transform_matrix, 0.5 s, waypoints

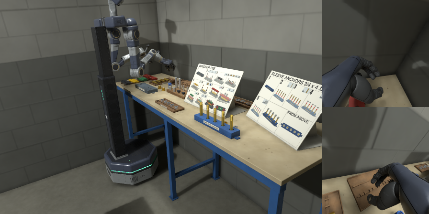R 484 -97 142, 36 9 -93, 69 -70 20, 27, tips 15 26 125, 23 67 125, 7 68 126, -10 40 66, -22 39 60. L 471 300 172, 71 3 -70, 5 -100 1, 26, tips 15 -26 124, 24 -67 125, 6 -67 125, -10 -40 66, -21 -39 59. Base. Camera -629 -1959 595, 43 83 -35, 87 -49 -8
right matrix: 0.630 0.690 0.355 0.484 0.712 -0.697 0.091 -0.097 0.310 0.195 -0.930 0.142; gripper: 0.027; thumb: 0.015 0.026 0.125; index: 0.023 0.067 0.125; middle: 0.007 0.068 0.126; ring: -0.010 0.040 0.066; little: -0.022 0.039 0.060
left matrix: 0.703 0.051 0.709 0.471 0.040 -0.999 0.032 0.300 0.710 0.005 -0.705 0.172; gripper: 0.026; thumb: 0.015 -0.026 0.124; index: 0.024 -0.067 0.125; middle: 0.006 -0.067 0.125; ring: -0.010 -0.040 0.066; little: -0.021 -0.039 0.059
base: 0.000 0.000 0.000

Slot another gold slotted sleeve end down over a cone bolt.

right matrix: 0.254 0.961 0.111 0.493 0.967 -0.253 -0.020 -0.001 0.009 0.112 -0.994 0.114; index: 0.023 0.068 0.125; little: -0.021 0.039 0.060
left matrix: 0.703 0.051 0.709 0.471 0.040 -0.999 0.033 0.301 0.710 0.005 -0.704 0.172; index: 0.024 -0.067 0.124; middle: 0.006 -0.067 0.124
